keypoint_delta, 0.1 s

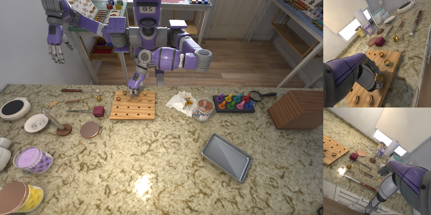R -491 487 680, 0 100 0, -7 0 -100, 96, tips 15 -12 123, 21 106 124, 4 106 125, -13 107 122. L -133 658 572, 0 100 0, 56 0 83, 14, tips 15 -32 124, 23 -62 125, 6 -59 125, -10 -40 60. Base. Camera 694, 3 82 58, 100 -4 0

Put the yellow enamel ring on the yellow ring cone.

R500500500t500500500 L500493500492501488508501512t502491497i499505498m500503499r500500499 B500500500
